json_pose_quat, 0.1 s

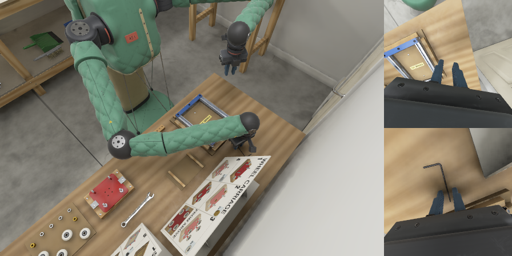R 886 -57 14, 0 0 -100, -29 -96 0, 22. L 657 125 201, 0 0 -100, 58 81 0, 22. Base. Camera 1018 -549 974, -32 37 -87, 74 67 2
{"right": {"position": [0.886, -0.057, 0.014], "rotation": [0.001, 0.989, -0.145, -0.001], "gripper": 0.022}, "left": {"position": [0.657, 0.125, 0.201], "rotation": [0.001, 0.305, 0.952, 0.000], "gripper": 0.022}, "base": [0.000, 0.000, 0.000]}

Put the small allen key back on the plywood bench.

{"right": {"position": [0.886, -0.057, 0.027], "rotation": [0.001, 0.989, -0.145, 0.000]}}
